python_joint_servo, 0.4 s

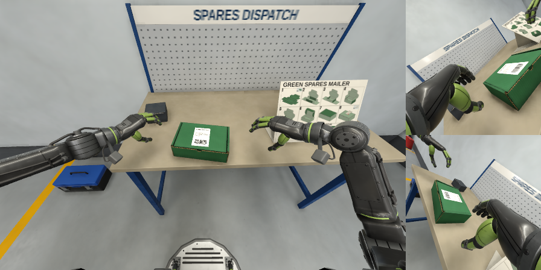R joints 17 44 5 123 77 -72 -15, 449 -222 165, 30 30 -90, 63 64 43, 80, tips 15 -1 124, 21 94 126, 4 94 125, -13 95 122, -27 92 108. L joints 80 76 -94 121 17 -9 66, 502 198 155, 49 -37 -79, -63 47 -62, 60, tips 15 -9 124, 21 -84 125, 4 -85 125, -12 -85 122, -27 -87 109. Torso joints 442. Base. Head 0 45. Camera 102 -1 534, 71 0 -71, 0 -100 0
right.servo_j([0.293, 0.771, 0.092, 2.149, 1.342, -1.252, -0.269])
right.gripper.move(0.080)
right.move_thumb(0.015, -0.001, 0.124)
right.move_index(0.021, 0.094, 0.126)
right.move_middle(0.004, 0.094, 0.125)
right.move_ring(-0.013, 0.095, 0.122)
right.move_little(-0.027, 0.092, 0.108)
left.servo_j([1.397, 1.331, -1.648, 2.105, 0.296, -0.159, 1.147])
left.gripper.move(0.060)
left.move_thumb(0.015, -0.009, 0.124)
left.move_index(0.021, -0.084, 0.125)
left.move_middle(0.004, -0.085, 0.125)
left.move_ring(-0.012, -0.085, 0.122)
left.move_little(-0.027, -0.087, 0.109)
torso.move(0.442)
base.move(0.000, 0.000, 0.000)
head.move(-0.001, 0.787)

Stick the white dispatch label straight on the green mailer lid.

right.servo_j([0.297, 0.771, 0.090, 2.146, 1.342, -1.256, -0.267])
right.move_index(0.021, 0.095, 0.125)
right.move_middle(0.004, 0.095, 0.125)
right.move_ring(-0.013, 0.095, 0.121)
right.move_little(-0.028, 0.095, 0.106)
left.servo_j([1.397, 1.331, -1.648, 2.105, 0.296, -0.161, 1.147])
